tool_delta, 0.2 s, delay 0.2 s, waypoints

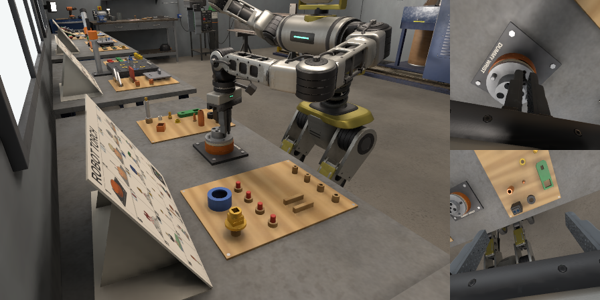R -114 95 1207, 0 100 0, -30 0 96, 110. L -8 359 889, 0 100 1, -62 0 -79, 8. Base. Camera 1236, -1 44 90, 100 2 0

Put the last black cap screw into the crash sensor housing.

R500500500 L501500506497501500492 B500500500
